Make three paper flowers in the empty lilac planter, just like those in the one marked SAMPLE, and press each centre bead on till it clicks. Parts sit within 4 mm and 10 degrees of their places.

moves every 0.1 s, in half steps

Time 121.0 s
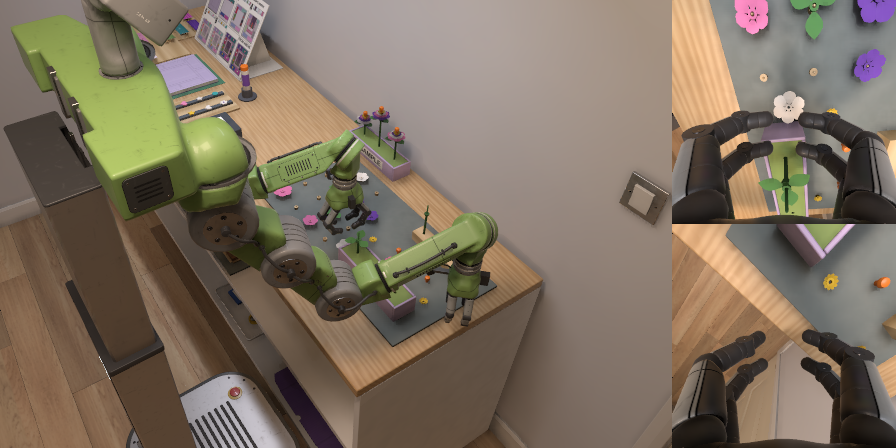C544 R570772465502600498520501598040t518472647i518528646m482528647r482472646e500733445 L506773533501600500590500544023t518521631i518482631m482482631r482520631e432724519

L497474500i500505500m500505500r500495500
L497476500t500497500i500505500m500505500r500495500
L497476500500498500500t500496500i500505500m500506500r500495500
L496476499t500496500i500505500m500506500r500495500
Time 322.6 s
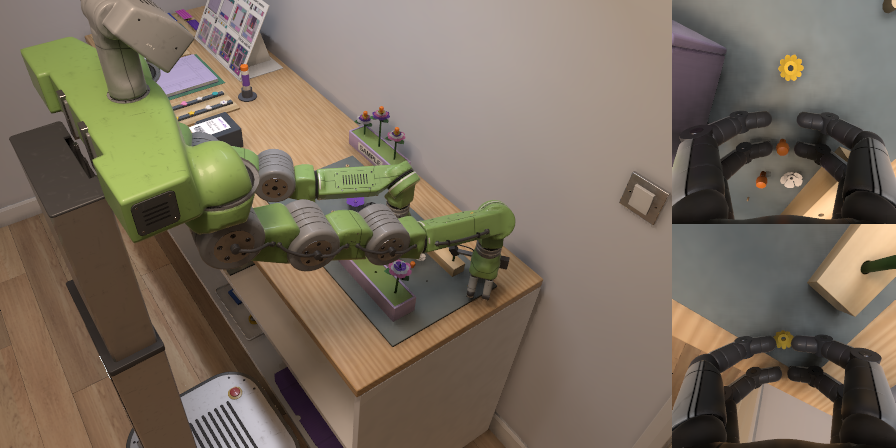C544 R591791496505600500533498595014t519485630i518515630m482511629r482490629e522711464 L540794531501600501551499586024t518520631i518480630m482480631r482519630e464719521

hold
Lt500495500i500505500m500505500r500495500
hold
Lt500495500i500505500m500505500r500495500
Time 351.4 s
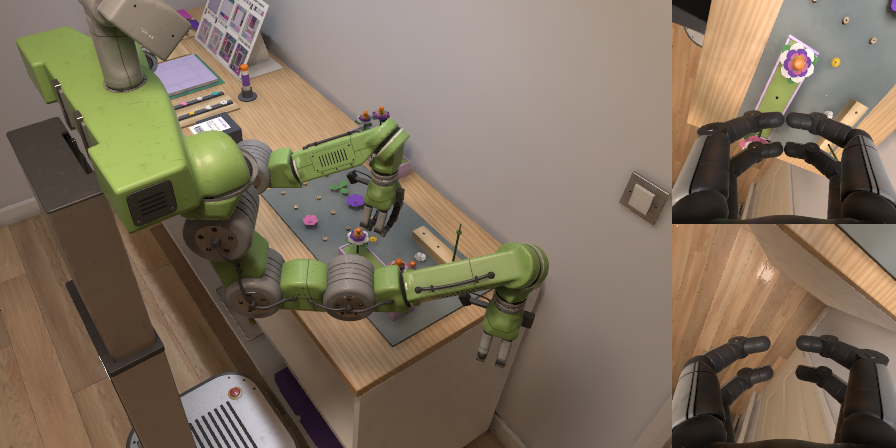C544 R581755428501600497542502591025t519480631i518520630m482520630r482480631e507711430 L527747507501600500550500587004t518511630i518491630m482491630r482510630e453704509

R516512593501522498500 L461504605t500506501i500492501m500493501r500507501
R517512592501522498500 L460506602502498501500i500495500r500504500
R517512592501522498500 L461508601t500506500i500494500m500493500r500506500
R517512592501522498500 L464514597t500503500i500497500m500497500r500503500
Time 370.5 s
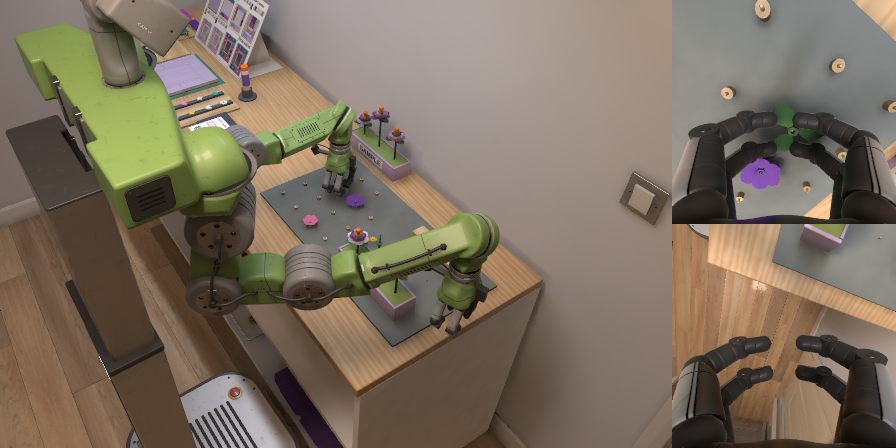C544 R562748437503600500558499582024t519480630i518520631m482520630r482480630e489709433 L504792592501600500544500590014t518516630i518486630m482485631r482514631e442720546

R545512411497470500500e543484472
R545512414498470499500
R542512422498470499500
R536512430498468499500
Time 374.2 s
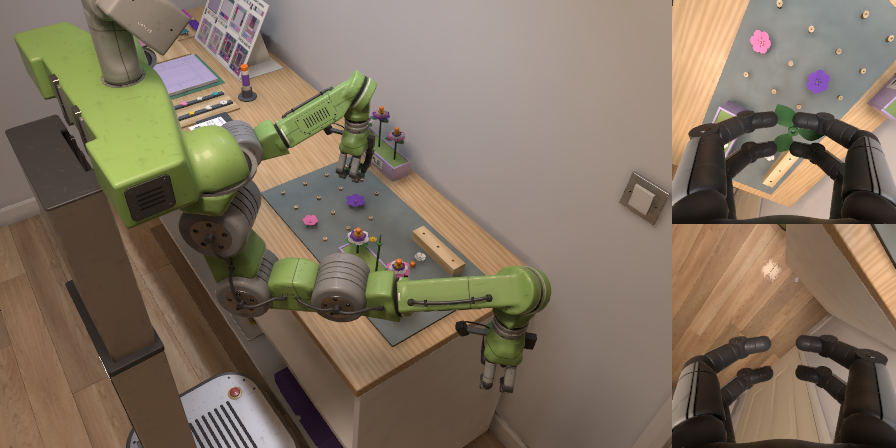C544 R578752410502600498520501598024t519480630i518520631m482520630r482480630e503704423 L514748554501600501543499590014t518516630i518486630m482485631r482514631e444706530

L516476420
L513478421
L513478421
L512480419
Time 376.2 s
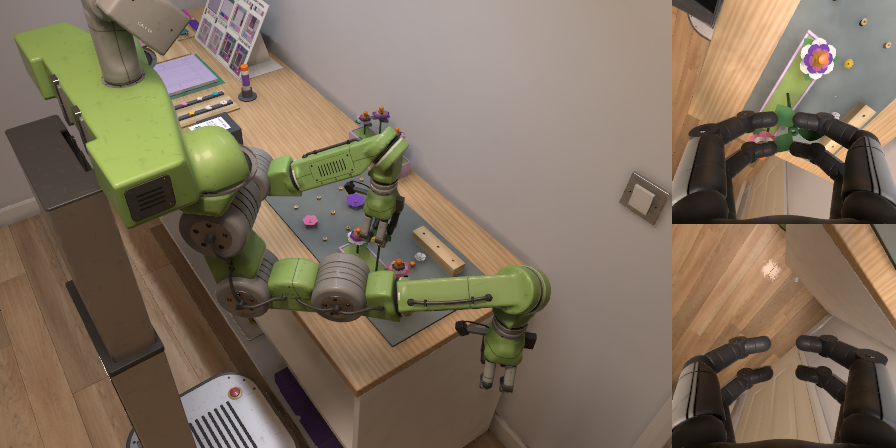C544 R577752410502600498520501598024t519480630i518520631m482520630r482480630e503704423 L527747498501600500542499591014t518516630i518486630m482485631r482514631e453707506

hold
hold
hold
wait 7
L496500502
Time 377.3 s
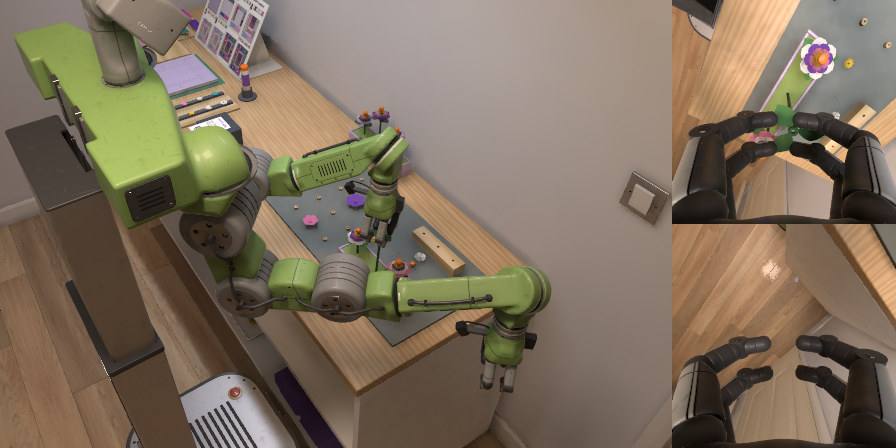C544 R578752410502600498520501598024t519480630i518520631m482520630r482480630e503704423 L527747498501600500542499591014t518516630i518486630m482485631r482514631e453707506

hold
L494498501
hold
hold
L494500501
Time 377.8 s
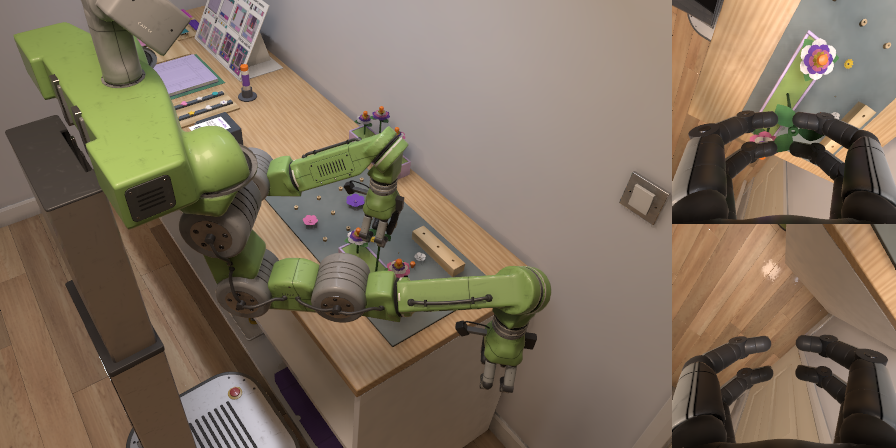C544 R578752410502600498520501598024t519480630i518520631m482520630r482480630e503704423 L527747498501600500542499591014t518516630i518486630m482485631r482514631e453707506

L494502501
hold
hold
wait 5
Re503502500 Le503490500
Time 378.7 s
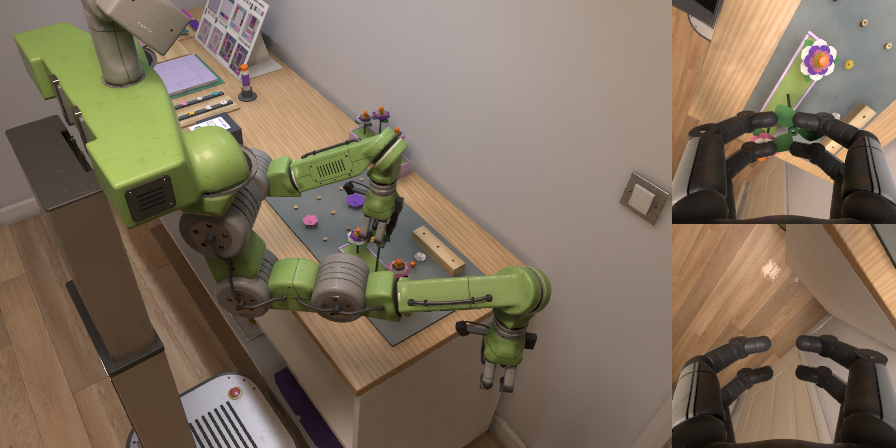C544 R578752410502600498520501598024t519480630i518520631m482520630r482480630e503704423 L527748498501600500542499591014t518516630i518486630m482485631r482514631e453708506

L496500499
hold
L496504499
L497502500
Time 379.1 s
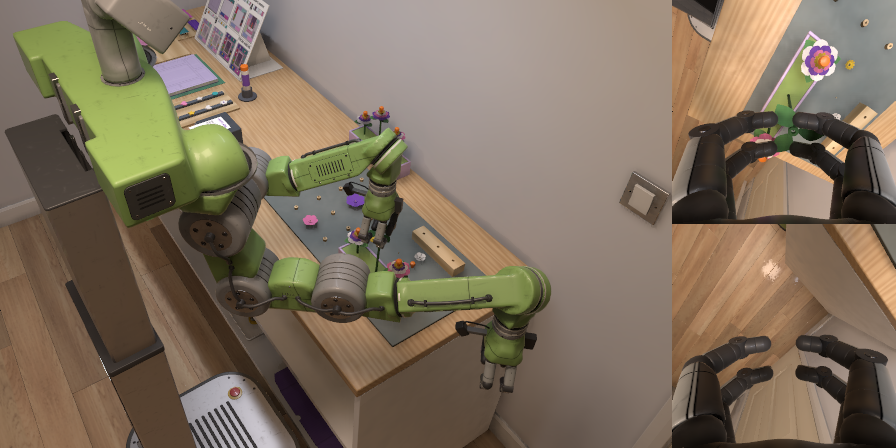C544 R578752410502600498520501598024t519480630i518520631m482520630r482480630e503704423 L527748498501600500542499591014t518516630i518486630m482485631r482514631e452707506

L497502500
L497500500
hold
hold
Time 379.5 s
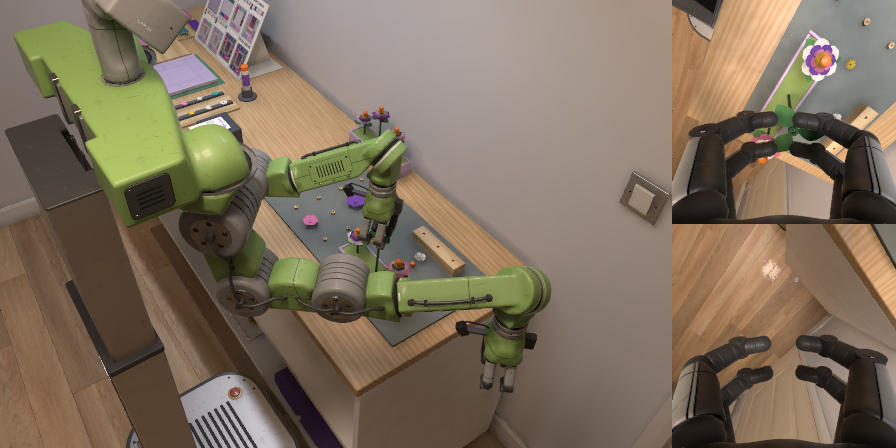C544 R578752410502600498520501598024t519480630i518520631m482520630r482480630e503704423 L527749498501600500542499591014t518516630i518486630m482485631r482514631e452708506

Le504490501
L496500502
L497502500
L497502500
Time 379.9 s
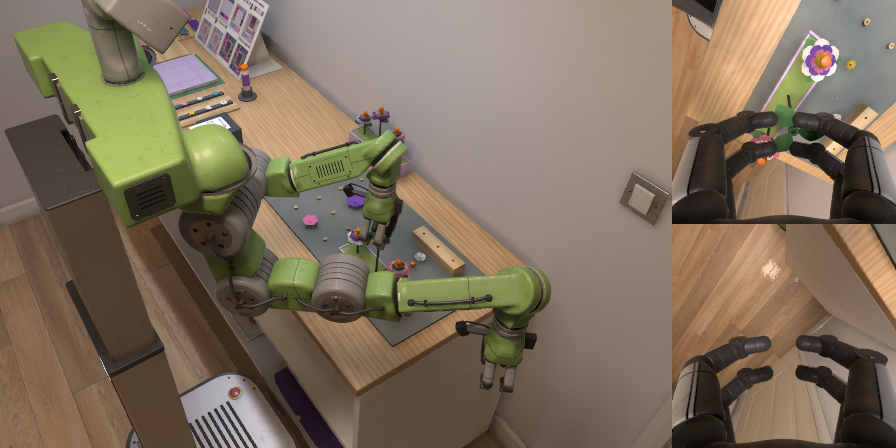C544 R578752410502600498520501598024t519480630i518520631m482520630r482480630e503704423 L527750498501600500542499591014t518516630i518486630m482485631r482514631e452707506

L497500500
L497500500
hold
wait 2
L496502502500498500500
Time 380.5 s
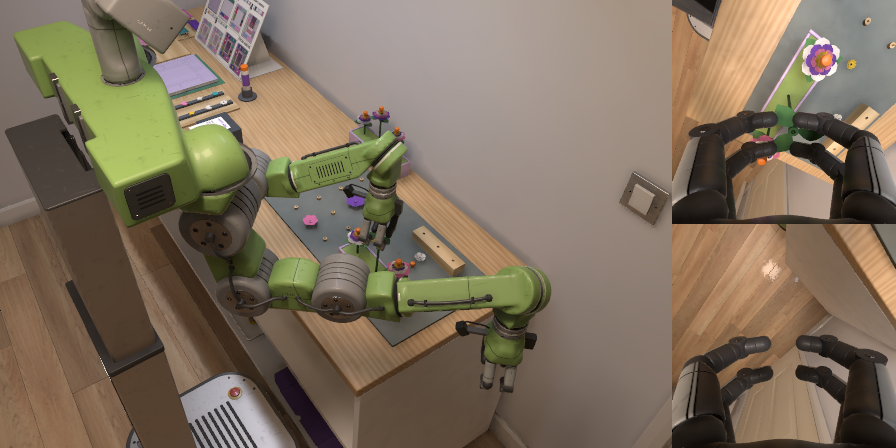C544 R578752410502600498520501598024t519480630i518520631m482520630r482480630e503704423 L527750498501600500542499591014t518516630i518486630m482485631r482514631e452708506

L496506502
L496510502
L497512500
L496514499
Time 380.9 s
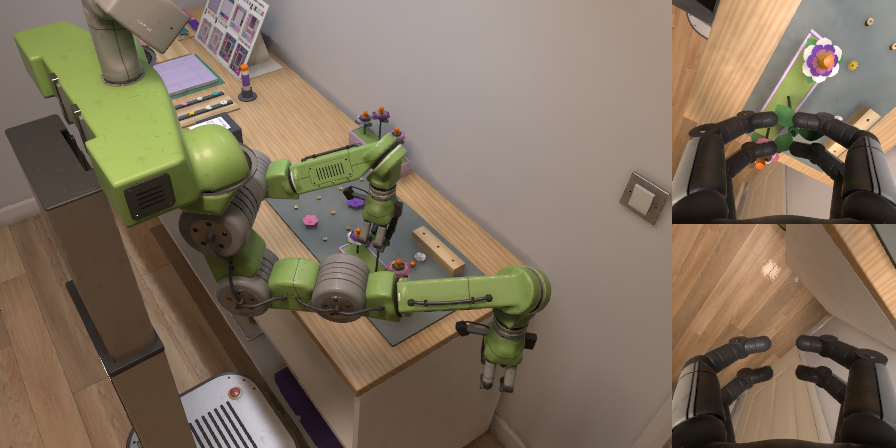C544 R578752410502600498520501598024t519480630i518520631m482520630r482480630e503704423 L527752498501600500542499591014t518516630i518486630m482485631r482514631e452709506

L496514499
L497514500
L497512500
L496508502
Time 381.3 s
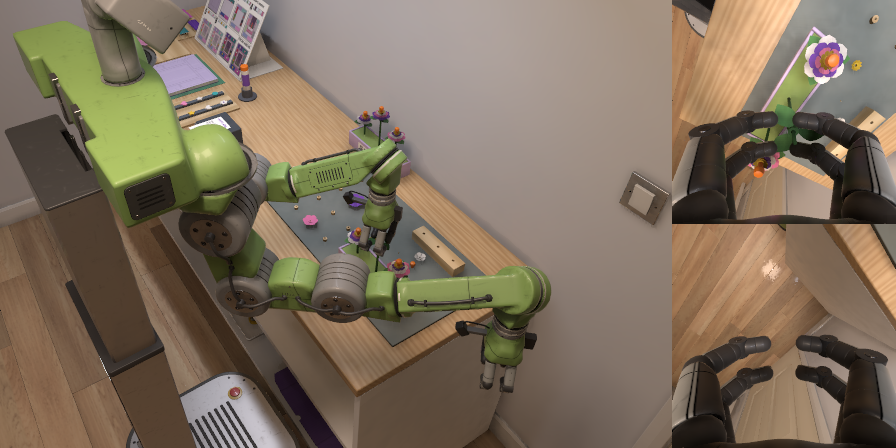C544 R578752410502600498520501598024t519480630i518520631m482520630r482480630e503704423 L527755498501600500542499591014t518516630i518486630m482485631r482514631e452711506

hold
hold
L497500500
hold
hold
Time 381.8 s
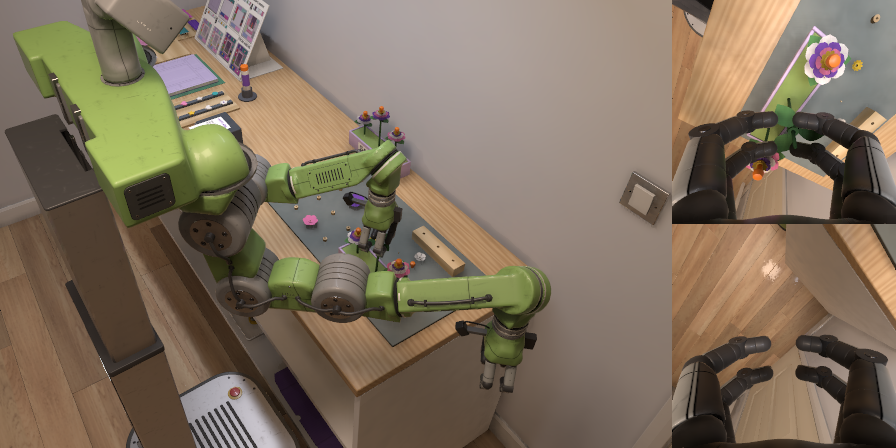C544 R578752410502600498520501598024t519480630i518520631m482520630r482480630e503704423 L527756498501600500542499591014t518516630i518486630m482485631r482514631e452711506

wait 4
Lt500498499i500504498m500505498r500495498
L496498499i500503499m500504498r500496498
Lt500499500i500501500m500501500r500499500
Lt500501500i500499500m500499500r500501500
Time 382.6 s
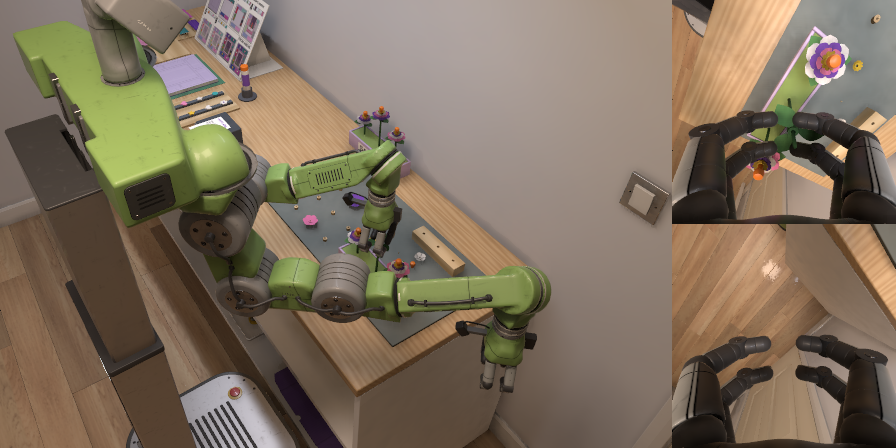C544 R578752410502600498520501598024t519480630i518520631m482520630r482480630e503704423 L527756498501600500542499591014t518515630i518486630m482485631r482514631e451711506

Lt500502500i500498500m500498500r500502500
hold
hold
Lt500501500i500498500m500498500r500502500
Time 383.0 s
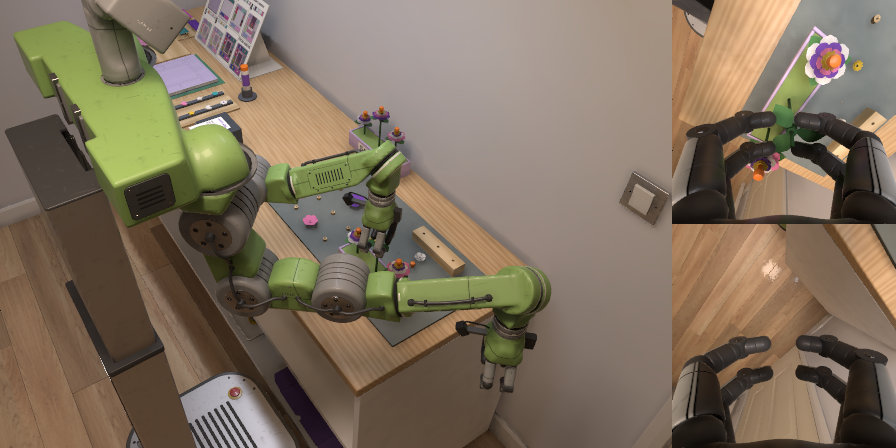C544 R578752410502600498520501598024t519480630i518520631m482520630r482480630e503704423 L527756498501600500542499591017t518517630i518484631m482483631r482516631e451711506

Lt500504500i500493500m500494500r500506500
Li500493500m500493500
Li500493500m500494499
Li500498500m500498500
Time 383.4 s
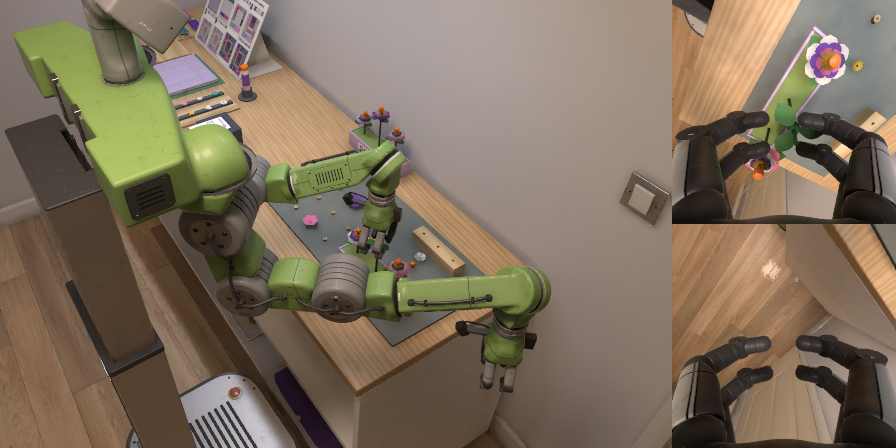C544 R578752410502600498520501598024t519480630i518520631m482520630r482480630e503704423 L527756498501600500542499591029t518521630i518477631m482477631r482521631e451711506

Li500501500m500501500
hold
hold
hold
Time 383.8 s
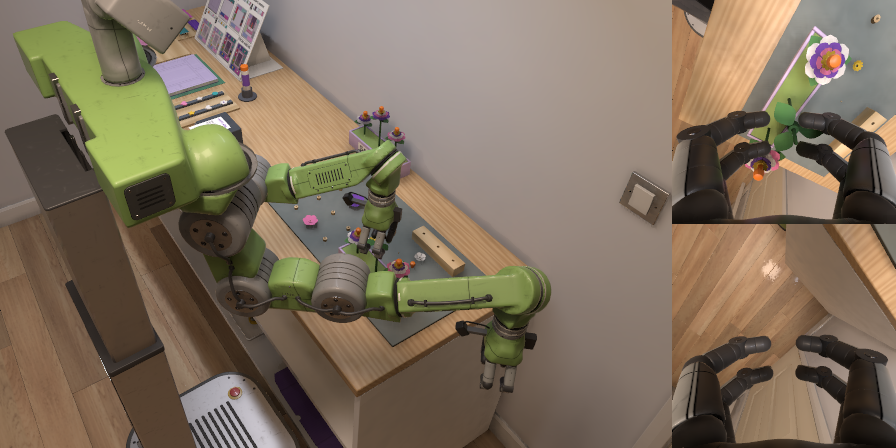C544 R578752410502600498520501598024t519480630i518520631m482520630r482480630e503704423 L527756498501600500542499591027t518521630i518478630m482478631r482522631e451711506

hold
hold
L497492500
L497484500
L497474500
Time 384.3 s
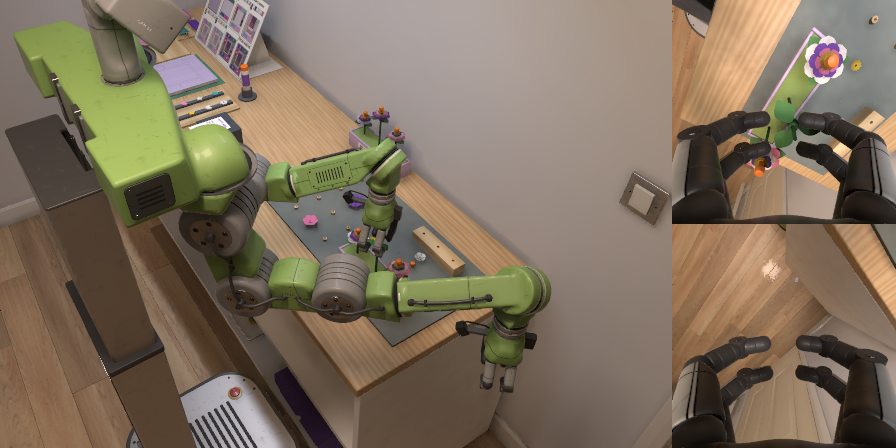C544 R578752410502600498520501598024t519480630i518520631m482520630r482480630e503704423 L527754498501600500542499591027t518521630i518478630m482478631r482522631e452711506

L497466500
L497462500
L498460503
L494460518
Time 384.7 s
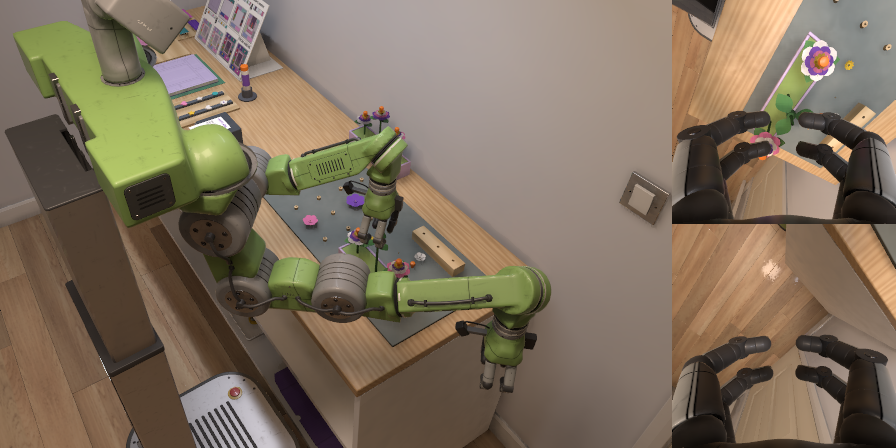C544 R578752410502600498520501598024t519480630i518520631m482520630r482480630e503704423 L527746498501600500542499591027t518521630i518478630m482478631r482522631e452706506

L491462540t500501500i500499500m500499500r500501500
L486478567500494500500
L482492586499488502500t500503500i500498500m500498500r500502500
L479502596500486503500t500502500i500498500
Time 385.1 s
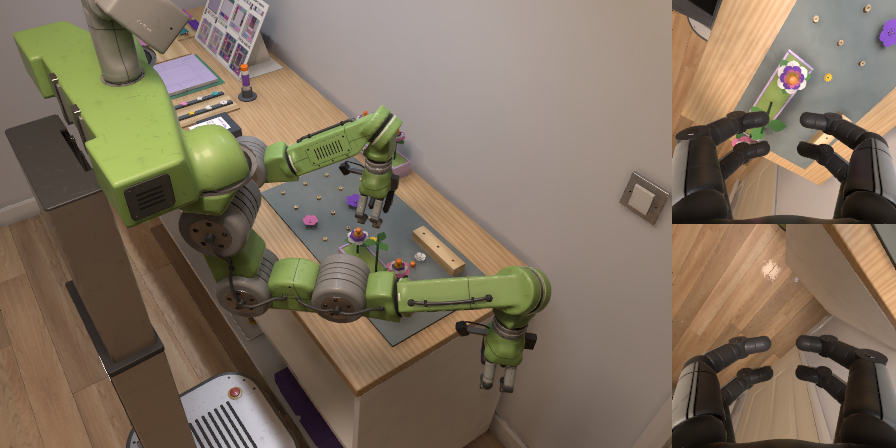C544 R578752410502600498520501598024t519480630i518520631m482520630r482480630e503704423 L525743510501600500538500593030t518523630i518477631m482477631r482523631e451703511

L481502595502488501500t500502500i500498500m500498500r500502500
L483508594500488500500t500502500i500498500m500498500r500502500
L485512593500486500500i500498500m500498500
L484524590502486501500t500502500i500498500m500498500r500502500
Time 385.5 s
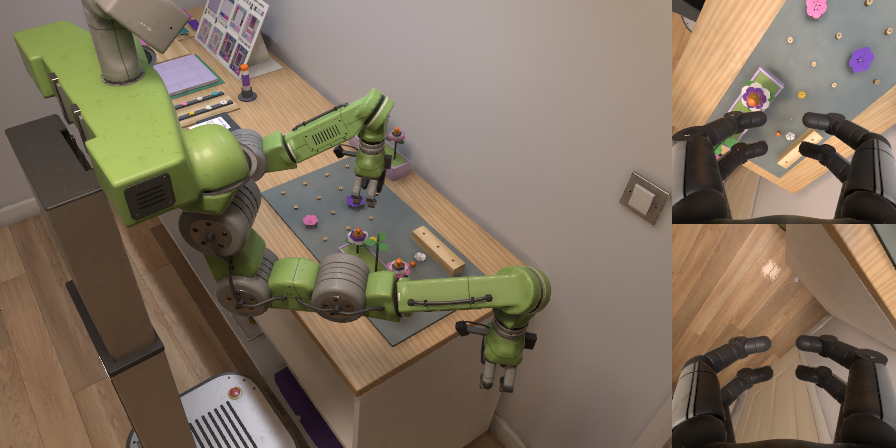C544 R578752410502600498520501598024t519480630i518520631m482520630r482480630e503704423 L521745532500600500528500596035t518526630i518475631m482475631r482525631e449704520

L485532585503486500500i500498500m500498500
L486538584501486498500t500502500i500498500m500498500r500503499
L483542584501486498500i500498500
L486544584500486500500t500502500i500498500m500498500r500502500
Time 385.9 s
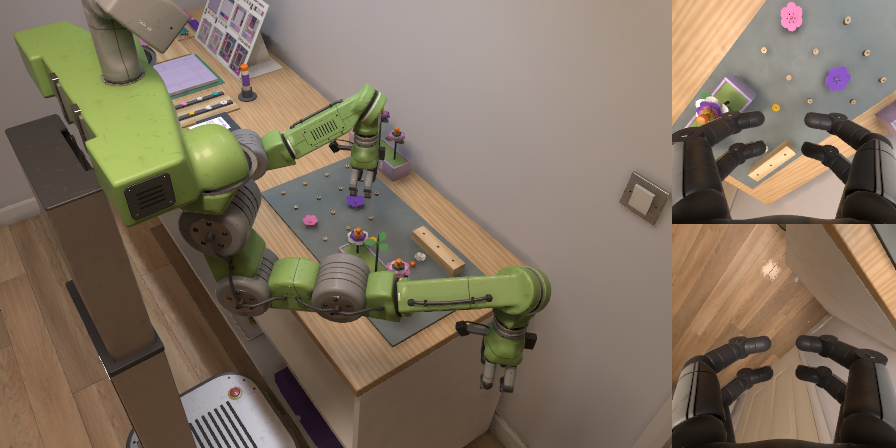C544 R578752410502600498520501598024t519480630i518520631m482520630r482480630e503704423 L519753549501600500518500598039t518528630i518472631m482473631r482528630e447710527

L487544582500486500500
L489544583501488498500r500501500
L487546582501488498500
L488552578501486498500
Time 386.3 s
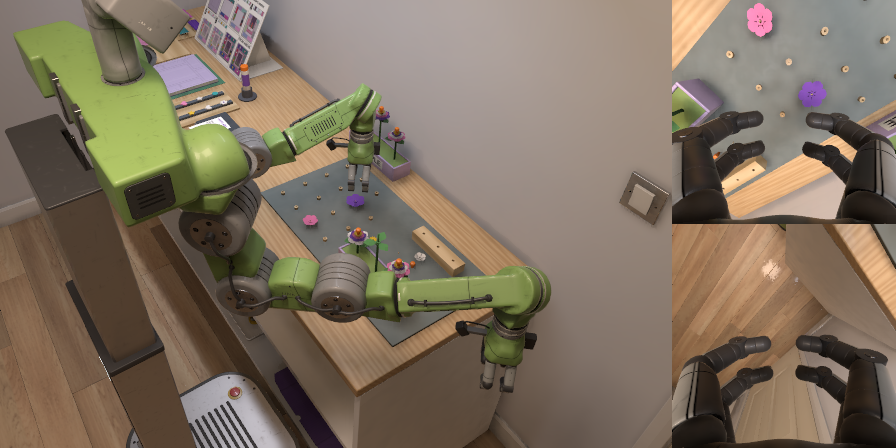C544 R578752410502600498520501598024t519480630i518520631m482520630r482480630e503704423 L517763566500600500509500600042t518529630i518471631m482471631r482529631e448714534

L488556571501486498500
L490568557501490498500
L492578541501494498500
L495580524
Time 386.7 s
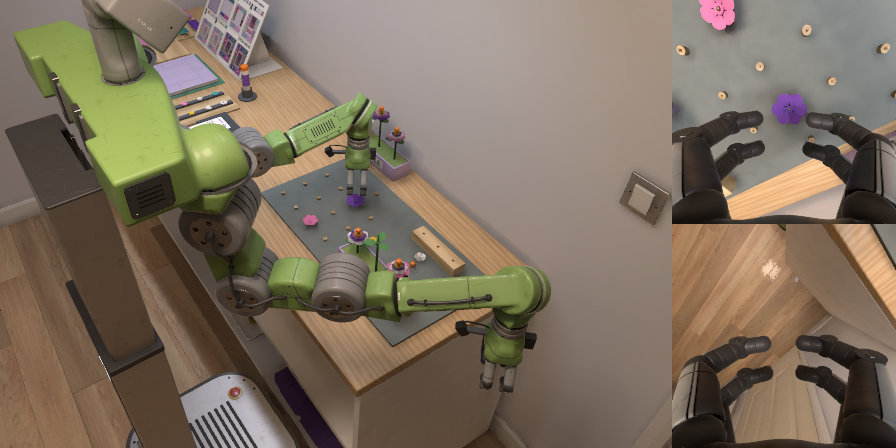C544 R578752410502600498520501598024t519480630i518520631m482520630r482480630e503704423 L516778577500600500503501600042t518529630i518471631m482471631r482529630e448717540

L497574510
L498560503
L496544499
L496526499
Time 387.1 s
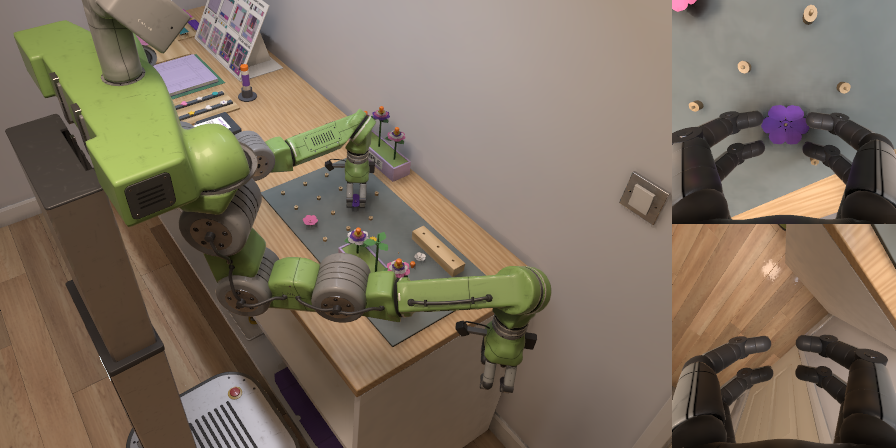C544 R578752410502600498520501598024t519480630i518520631m482520630r482480630e503704423 L516790578500600500503500600042t518529630i518471631m482471631r482529630e448721541

L497514500
L497506500501498498500
L497504500
hold
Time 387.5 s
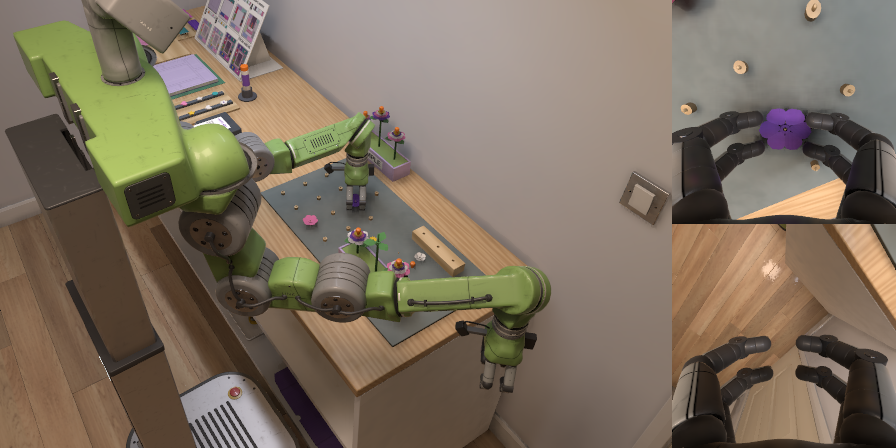C544 R578752410502600498520501598024t519480630i518520631m482520630r482480630e503704423 L516791578501600500502500600042t518529630i518471631m482471631r482529630e448721541

hold
Le508480503
hold
hold
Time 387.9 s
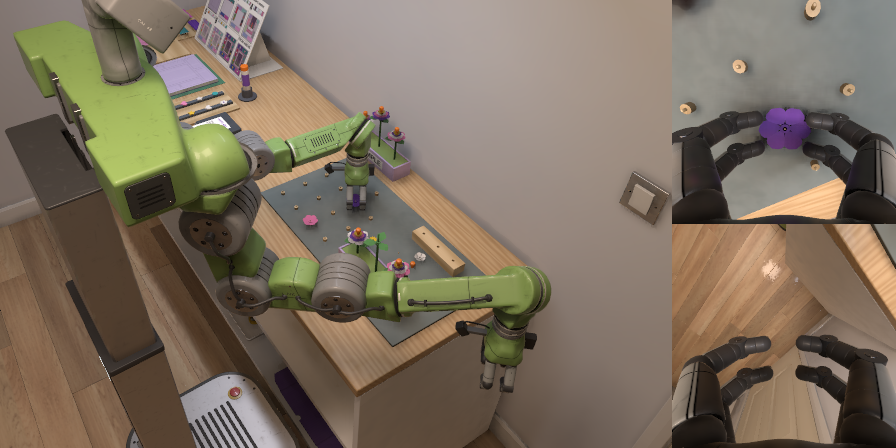C544 R578752410502600498520501598024t519480630i518520631m482520630r482480630e503704423 L516791578501600501502499600042t518529630i518471631m482471631r482529630e448720541

L497500500
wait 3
L496500499
L496502502
hold
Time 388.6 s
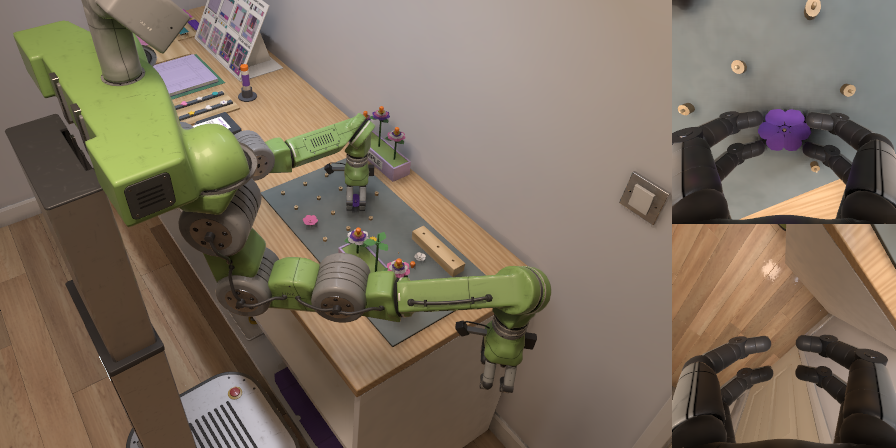C544 R578752410502600498520501598024t519480630i518520631m482520630r482480630e503704423 L516792578501600501502499600042t518529630i518471631m482471631r482529630e448720541

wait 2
Lt500498500i500501499m500501499r500499500
Lt500497500i500504499m500504499r500496499
Li500502500m500502500r500498500
Li500502500m500502500r500498500
Lt500499499i500502499m500503499r500498499
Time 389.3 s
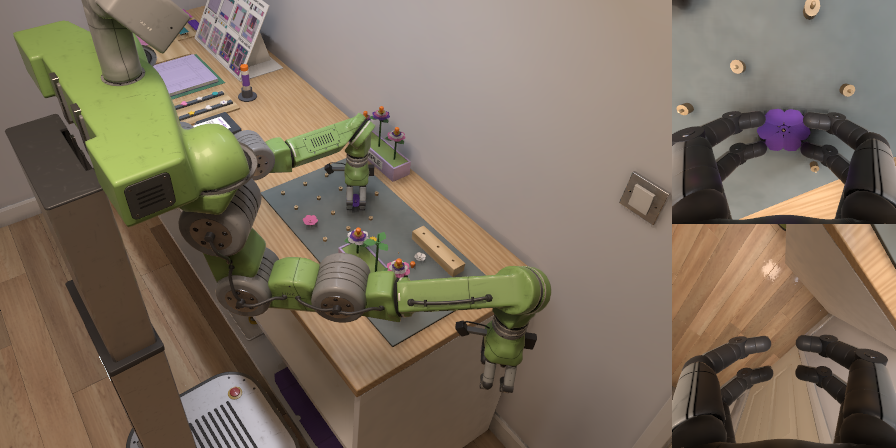C544 R578752410502600498520501598024t519480630i518520631m482520630r482480630e503704423 L516792579501600501502499600036t518526630i518474630m482474630r482527630e448720541

Lt500497500i500504500m500505500r500496500
Lt500496501i500504501r500496501
Lt500501501i500499501m500499501r500496501
Lt500500499i500502499m500501499r500499499
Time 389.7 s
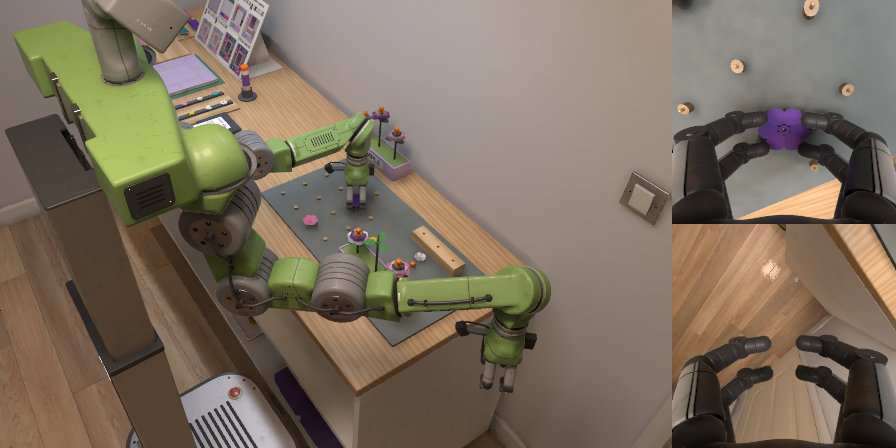C544 R577752410502600498520501598024t519480630i518520631m482520630r482480630e503704423 L516791579501600501502499600032t518524631i518476631m482477631r482523631e448720541

L496502499i500503499m500503499r500499499
Lt500499499i500503499m500503499r500499499
hold
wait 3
L497498500
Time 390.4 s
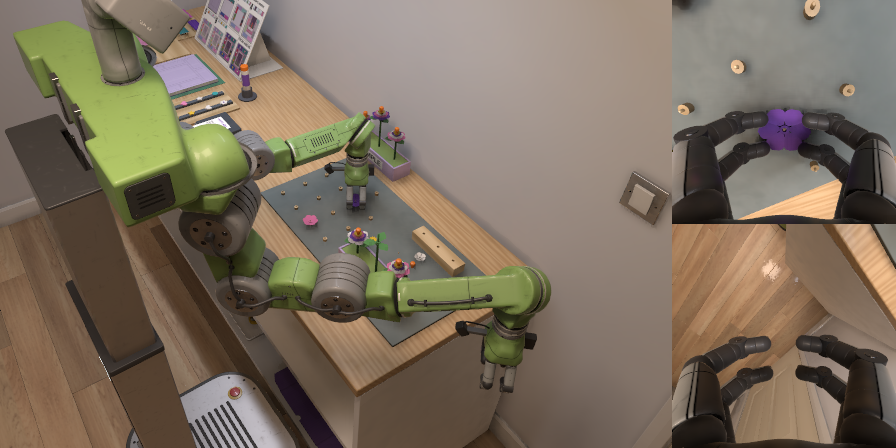C544 R578752410502600498520501598024t519480630i518520631m482520630r482480630e503704423 L516792578501600501502499600033t518525630i518477630m482477630r482524630e448720541

L496496502
L496492502
hold
hold
hold
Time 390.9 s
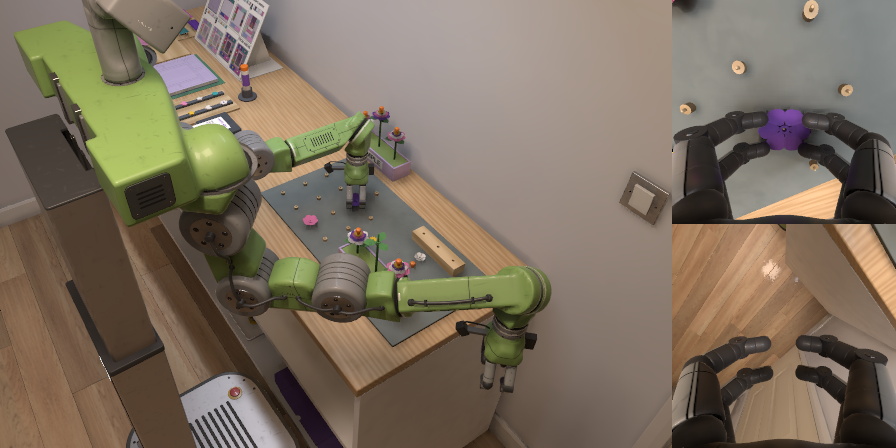C544 R578752410502600498520501598024t519480630i518520631m482520630r482480630e503704423 L516791579501600500502499600033t518525630i518477630m482477630r482523630e448720541

hold
L497494500
L496492499
L497488500
L497484500
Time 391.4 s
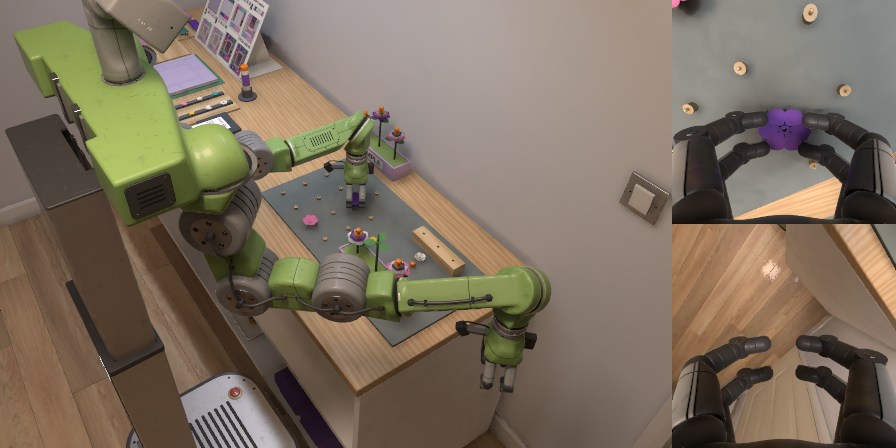C544 R578752410502600498520501598024t519480630i518520631m482520630r482480630e503704423 L515790579501600501502499600033t518525630i518477630m482477630r482524630e447720541

L498476499
L497468498
L500454497
L499444494
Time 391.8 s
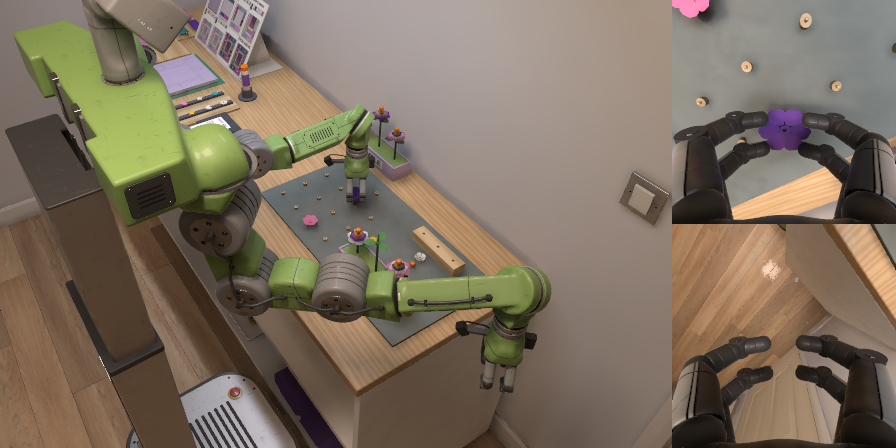C544 R578752410502600498520501598024t519480630i518520631m482520630r482480630e503704423 L516783578501600501502499600033t518525630i518477630m482478630r482524630e447719541

L499434484
L496430475499498502500
L496428468
L500430466499498502500
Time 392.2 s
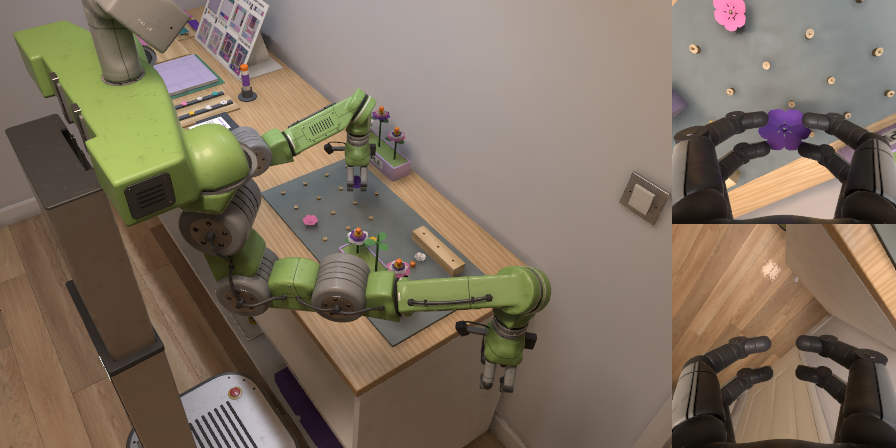C544 R578752410502600498520501598024t519480630i518520631m482520630r482480630e503704423 L516769574501600501501499600032t518525630i518477630m482478630r482523630e447716538

L503434462
L503438458499498502500
L504444451t500497499i500503499m500503499r500497499
L505450442500498500500
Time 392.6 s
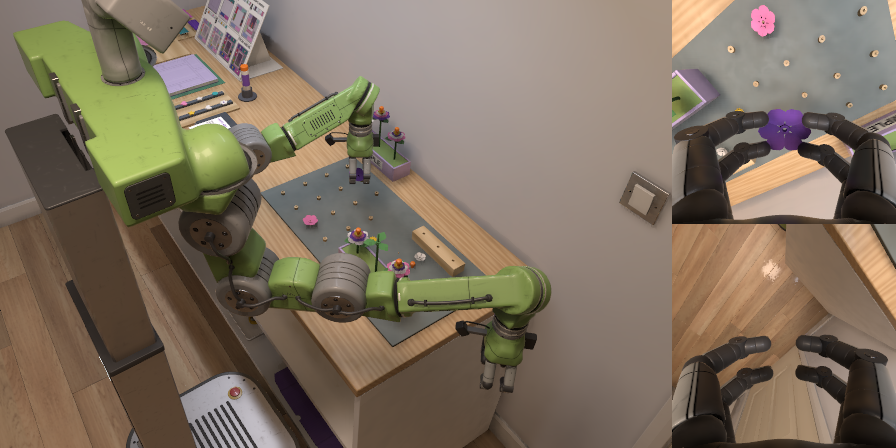C544 R578752410502600498520501598024t519480630i518520631m482520630r482480630e503704423 L517757565501600501500499600032t518525630i518477630m482478630r482523630e447711535

L505460435500498500500
L503466431499498502500
L505472429499498502500
L506474428
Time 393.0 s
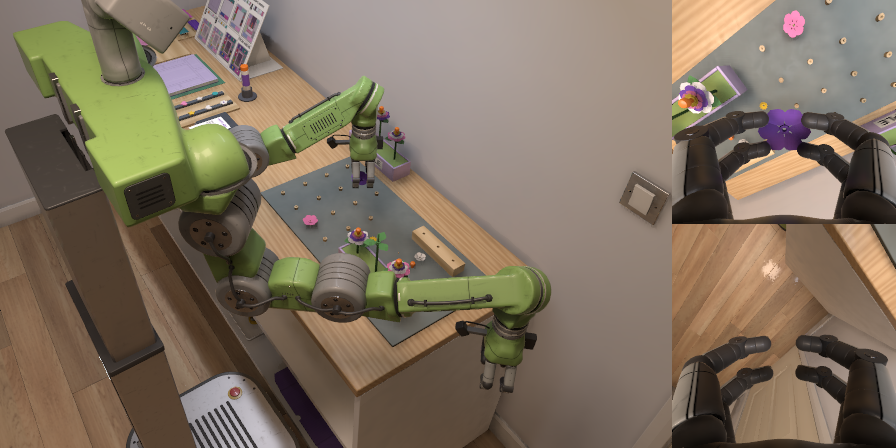C544 R578752410502600498520501598024t519480630i518520631m482520630r482480630e503704423 L519749551501600501498499600032t518524630i518477630m482478630r482523630e447709529

L504474426499498502500
L501472427
L501472427498498499500
L501472427498498499500
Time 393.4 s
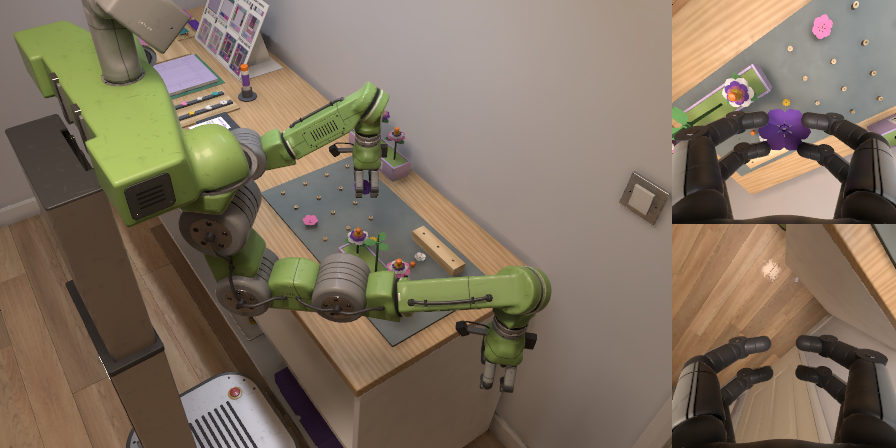C544 R578752410502600498520501598024t519480630i518520631m482520630r482480630e503704423 L520744536501600501497499600031t518524630i518477630m482478630r482523630e447706522

L505478425
L510484425499498502500
L512492425
L514496423500498500500
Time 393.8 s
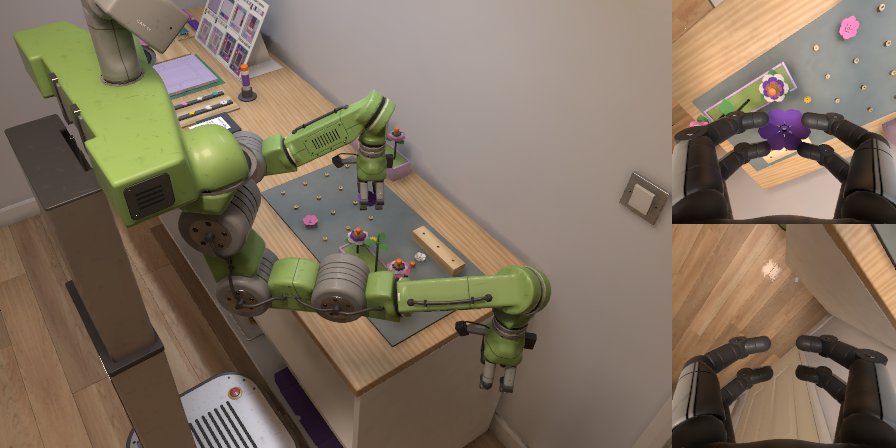C544 R577752410502600498520501598024t519480630i518520631m482520630r482480630e503704423 L522741521500600501495499600031t518524630i518477630m482478630r482523630e449704516

L512500422500498500500
L513502425
L511506431
L508508441
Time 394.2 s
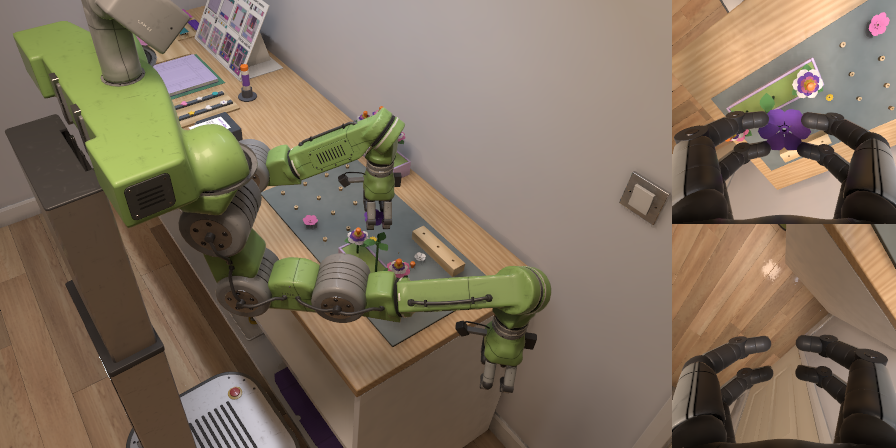C544 R578752410502600498520501598024t519480630i518520631m482520630r482480630e503704423 L525742505500600501494499600031t518524630i518477630m482478630r482523630e453705509

L504516464
L502522487
L500520500
L499510502
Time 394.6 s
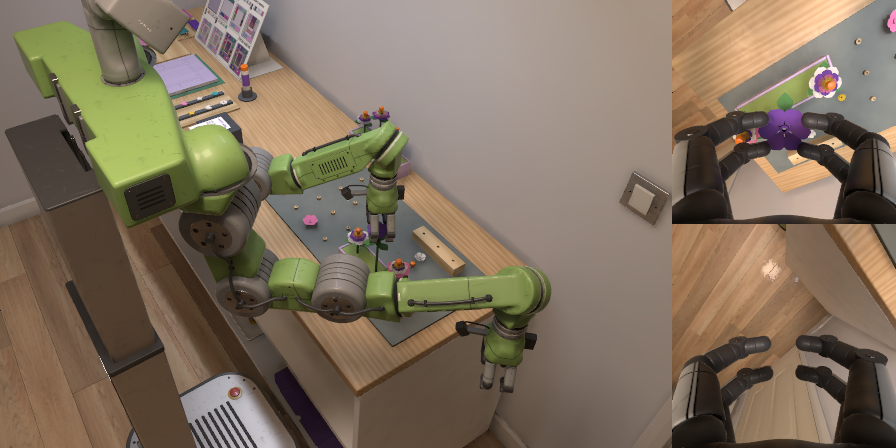C544 R578752410502600498520501598024t519480630i518520631m482520630r482480630e503704423 L527746500500600501494499600031t518524630i518477630m482478630r482523630e454708507

L496504502
L496502502
hold
Le486458502
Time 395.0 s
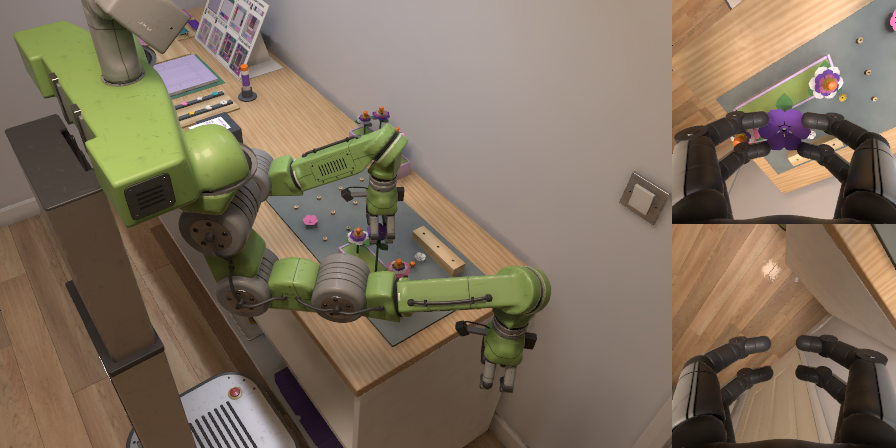C544 R578752410502600498520501598024t519480630i518520631m482520630r482480630e503704423 L527747500500600501494499600031t518524630i518477630m482478630r482523630e454709507

Le486458502
Le486458502
hold
L496498499
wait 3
L496500502
hold
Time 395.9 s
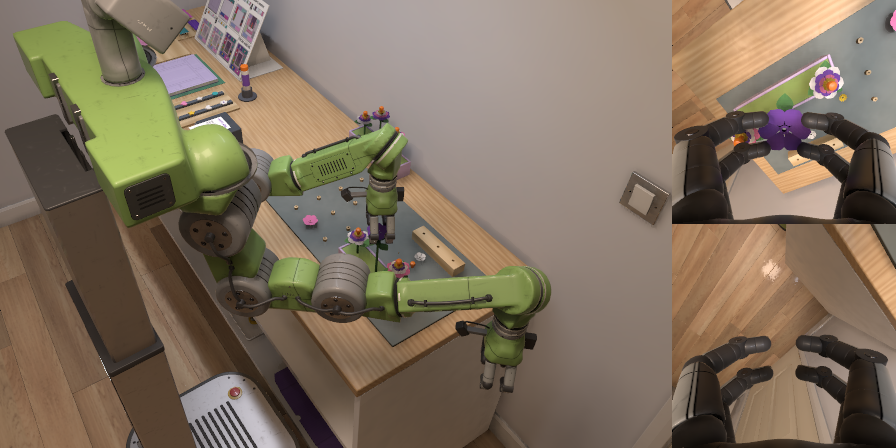C544 R578752410502600498520501598024t519480630i518520631m482520630r482480630e503704423 L527747500500600501494499600031t518524630i518477630m482478630r482523630e454709507

hold
hold
L497498500
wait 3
Re503502500 L497500500e500492500
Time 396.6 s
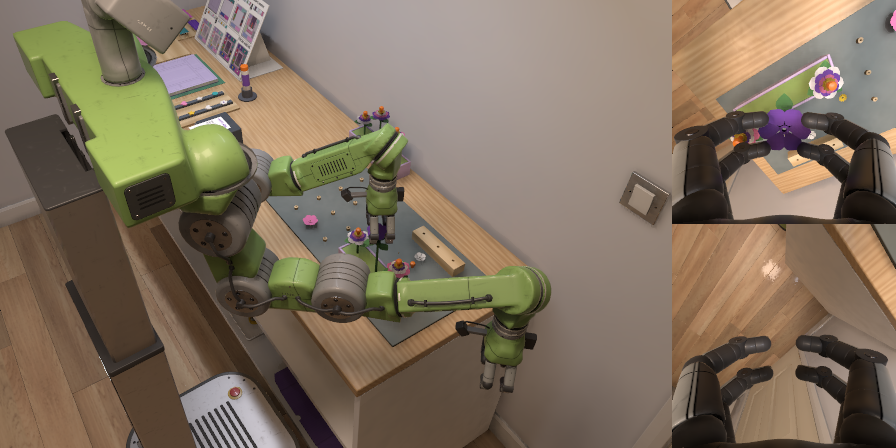C544 R578752410502600498520501598024t519480630i518520631m482520630r482480630e503704423 L527747500500600501494499600031t518524630i518477630m482478630r482523630e454709507

hold
L497502500
hold
L497502500
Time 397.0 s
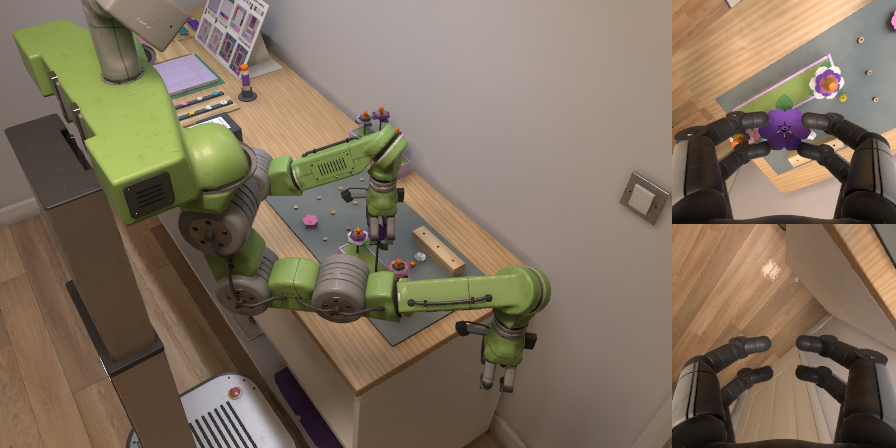C544 R578752410502600498520501598024t519480630i518520631m482520630r482480630e503705423 L527748500500600501494499600031t518524630i518477630m482478630r482523630e453708507

L497502500
L497504500
hold
hold
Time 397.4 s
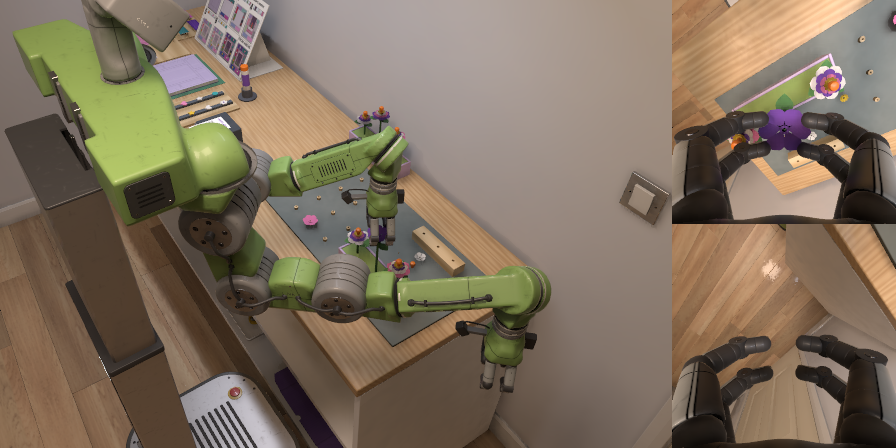C544 R578752410502600498520501598024t519480630i518520631m482520630r482480630e503705423 L527748500500600501494499600031t518524630i518477630m482478630r482523630e453709507

hold
L496500502
L496504502
L497508500
L497510500
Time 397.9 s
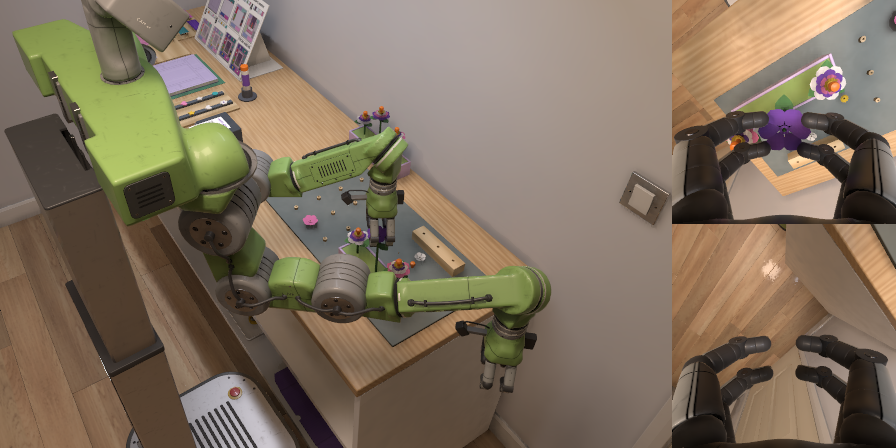C544 R578752410502600498520501598024t519480630i518520631m482520630r482480630e503705423 L527750501500600501494499600031t518524630i518477630m482478630r482523630e453709507

L497512500
L497512500
L497510500
L496508499
